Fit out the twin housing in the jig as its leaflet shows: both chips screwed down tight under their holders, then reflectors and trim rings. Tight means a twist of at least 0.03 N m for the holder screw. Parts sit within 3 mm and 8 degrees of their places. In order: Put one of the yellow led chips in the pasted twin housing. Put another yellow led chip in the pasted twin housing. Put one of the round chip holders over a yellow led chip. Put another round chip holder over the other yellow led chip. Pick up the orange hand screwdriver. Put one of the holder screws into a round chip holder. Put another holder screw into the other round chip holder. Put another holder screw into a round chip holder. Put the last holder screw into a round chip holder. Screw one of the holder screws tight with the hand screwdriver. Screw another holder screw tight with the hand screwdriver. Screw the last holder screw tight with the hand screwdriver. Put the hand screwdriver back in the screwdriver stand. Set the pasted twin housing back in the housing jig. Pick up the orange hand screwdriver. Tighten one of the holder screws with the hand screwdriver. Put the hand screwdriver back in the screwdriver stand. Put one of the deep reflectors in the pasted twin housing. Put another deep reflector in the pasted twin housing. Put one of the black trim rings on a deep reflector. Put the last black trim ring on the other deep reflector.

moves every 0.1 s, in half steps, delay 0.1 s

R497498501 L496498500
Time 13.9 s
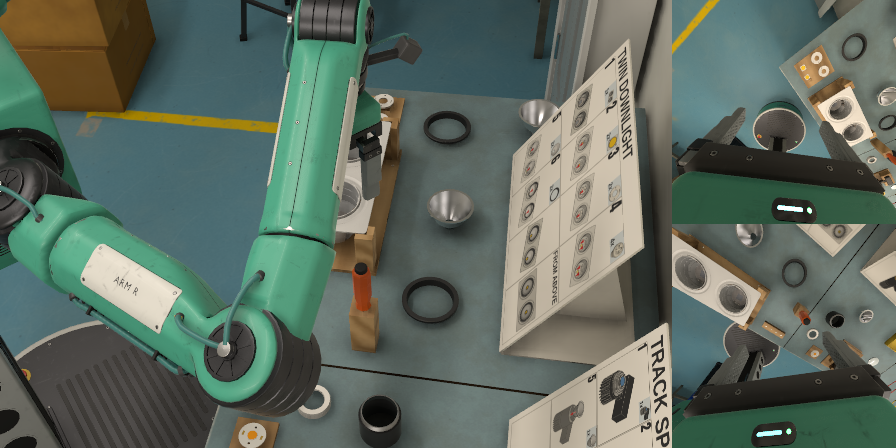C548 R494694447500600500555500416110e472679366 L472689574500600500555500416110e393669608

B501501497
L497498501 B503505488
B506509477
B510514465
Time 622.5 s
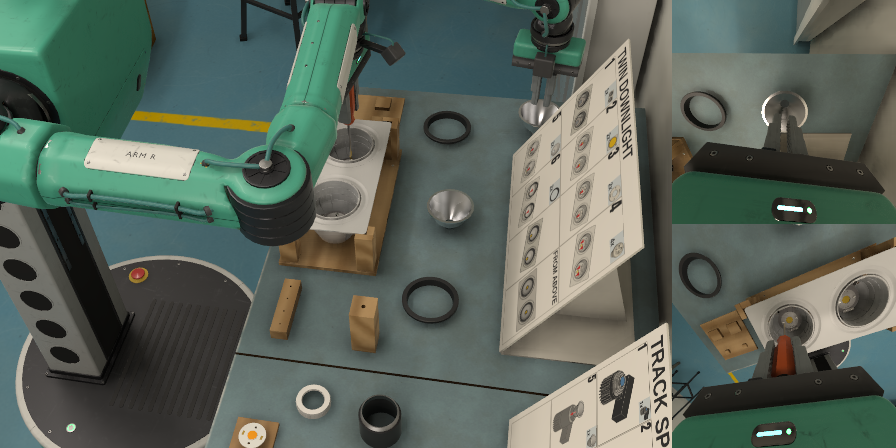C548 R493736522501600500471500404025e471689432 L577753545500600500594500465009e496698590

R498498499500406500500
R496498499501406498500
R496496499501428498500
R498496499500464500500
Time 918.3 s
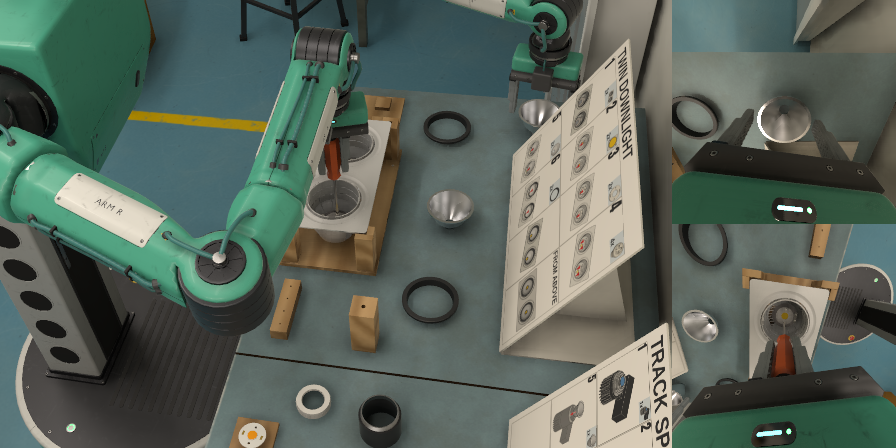C548 R487737491500600499401500488025e459695404 L578760545500600500594500465086e495701589

R498492499500482500500
R498490499500476500500
R498490499500468500500
R498490499500464500500
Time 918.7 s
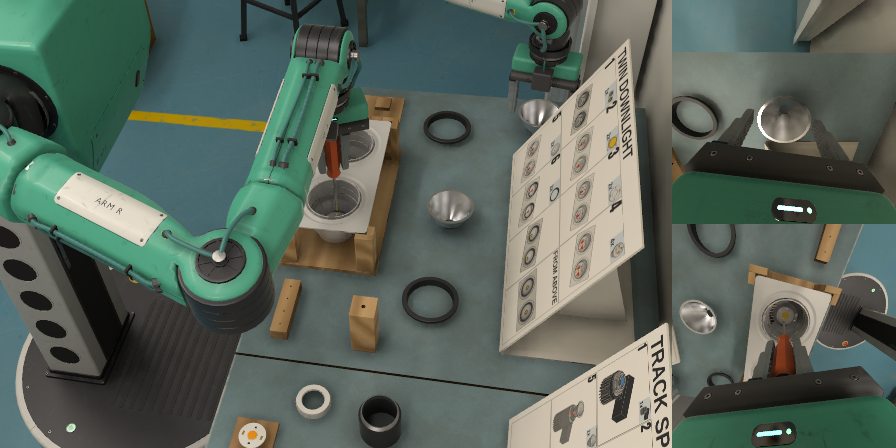C548 R487735491500600499403500475025e459695404 L578760545500600500594500465086e495701589

R498490499500462500500
R498490499500462500500
R498488499500460500500
R498488499500460500500
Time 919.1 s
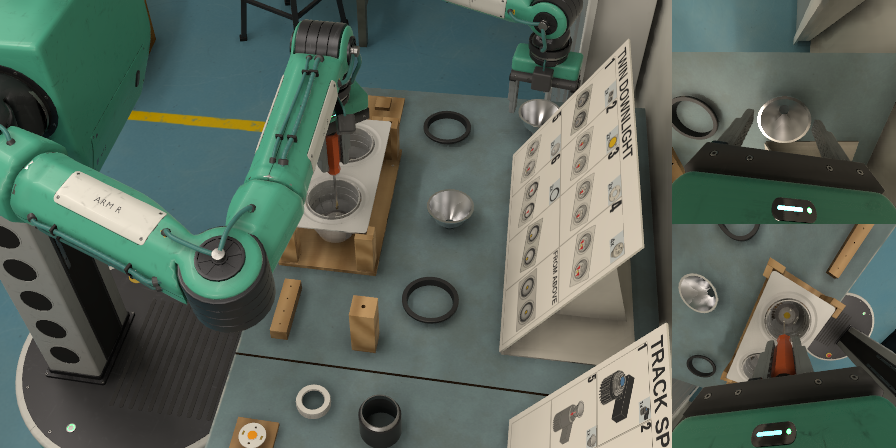C548 R487734491500600499414500450025e459694404 L578760545500600500594500465086e495701589

R497488501500462500500
R497486501500462500500e502488501
R497486501501462498500
R498486499501462498500
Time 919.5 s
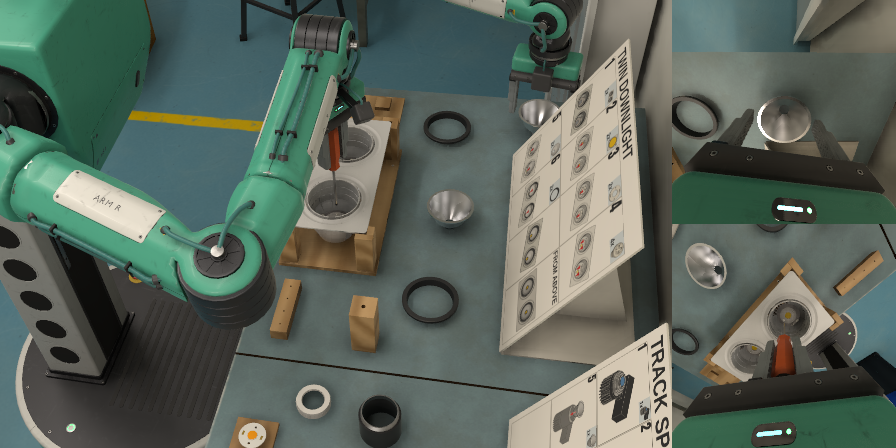C548 R487731491500600499432500427025e459692405 L578760545500600500594500465086e495701589

R498486499500462500500
R496486499500460500500
R497486501500460500500
R497484501500462500500e502474501
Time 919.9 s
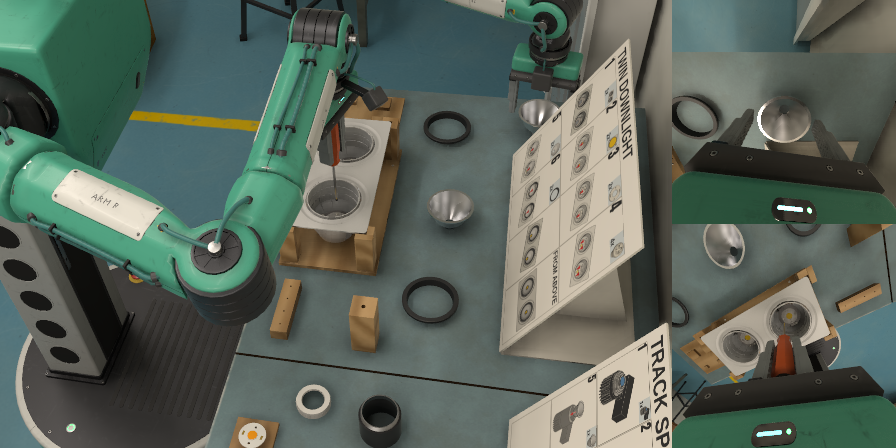C548 R487729491501600500456500410025e459691404 L578760545500600500594500465086e495701589

R499482502500462500500e500458500
R499482502500462500500
R499482504500462500500
R499484504500462500500
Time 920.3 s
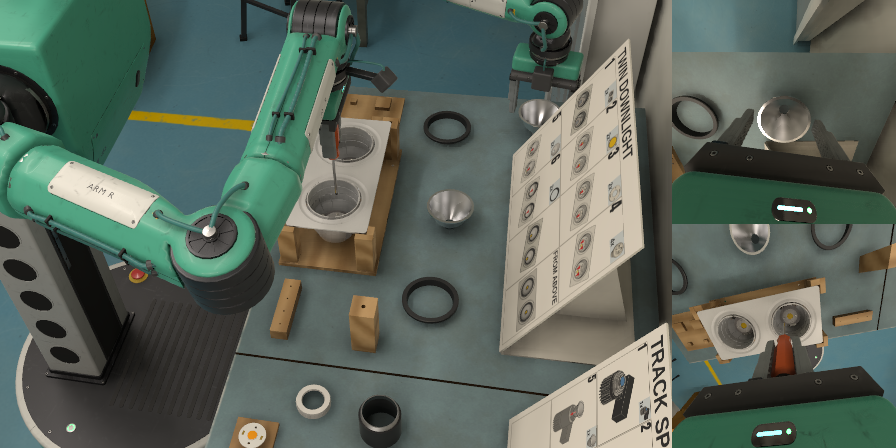C548 R487725492501600500483500401025e459685404 L578760545500600500594500465086e495701589

R500482504500462500500
R499482504500460500500
R499484504500462500500
R499486504500462500500
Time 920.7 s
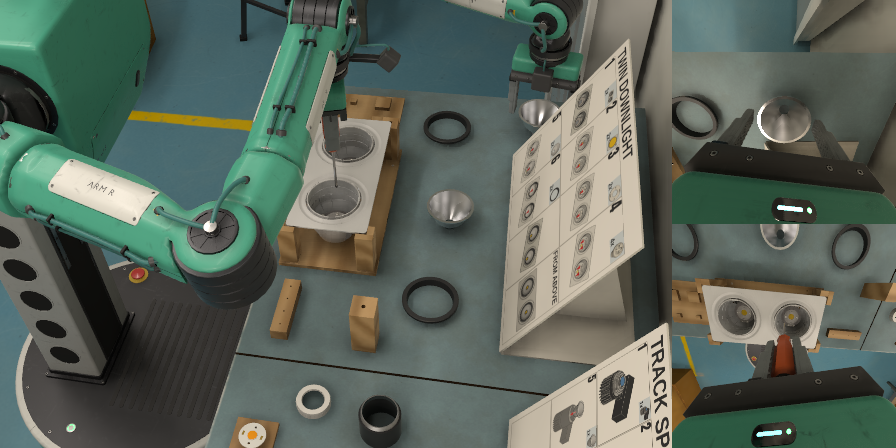C548 R488722493500600500512500401025e460684405 L578760545500600500594500465086e495701589

R498490506501462498500
R497492507501462498500
R500492511500460500500e506494511
R502492511500460500500 Le502506490
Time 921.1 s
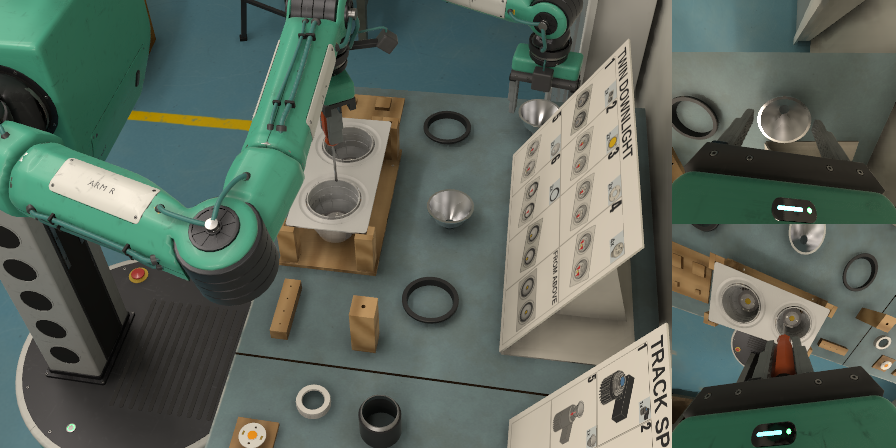C548 R488720494501600501539500408025e460683406 L578760545500600500594500465086e495701589

R500492515500460500500e507496516
R500494517500462500500e506480513 Le502508490
R502488518500462500500e506462513
R497492518501462498500
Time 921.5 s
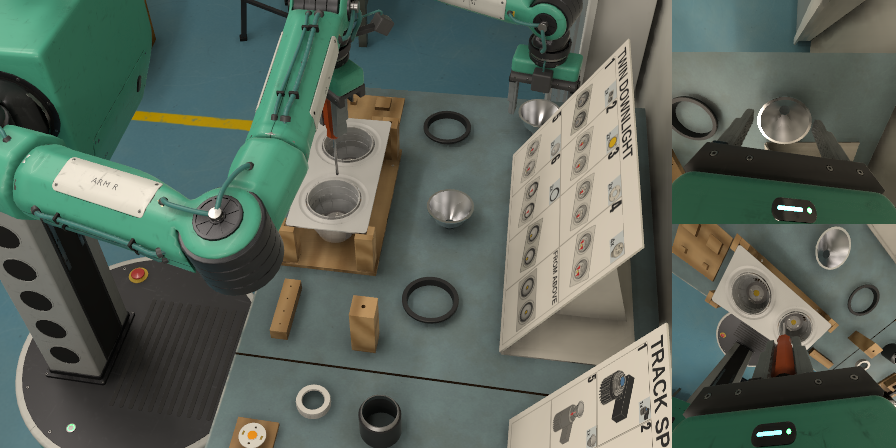C548 R488719497500600501564500423025e462681409 L578761545500600500594500465086e495702590

R497498518501462498500
R503498519500460500500
R503496519500460500500
R501496520500462500500
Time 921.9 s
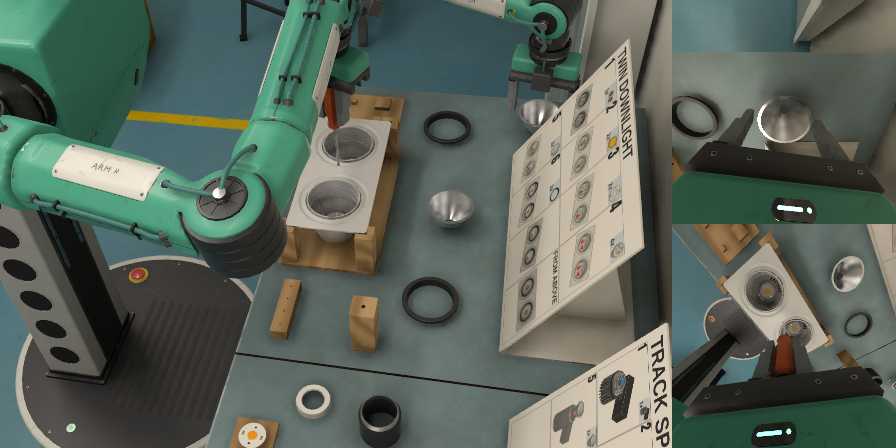C548 R489718501500600501583500445025e463678412 L578760545500600500594500465086e495701589

R502498518500462500500
R502498518500462500500
R500500517501462498500
R500500517501462498500
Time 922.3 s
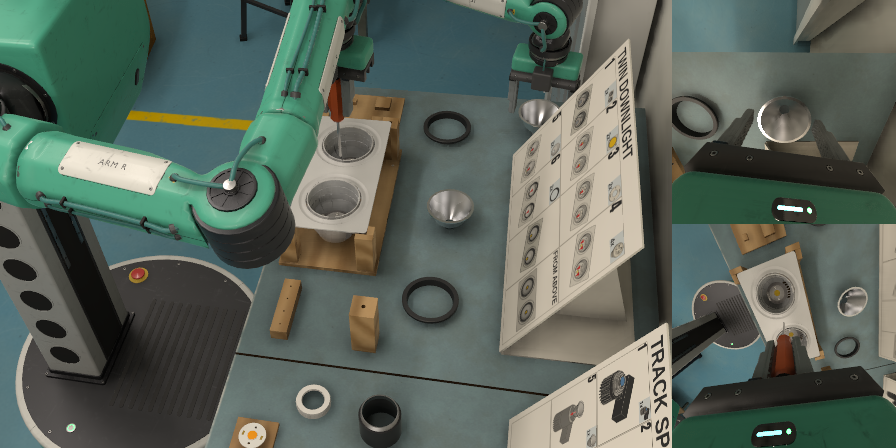C548 R490718505500600501596501471025e465679416 L578760545500600500594500465086e495701589

R502502518500460500500
R502502518500460500500e507500520
R501502520500462500500
R500502517501462498500
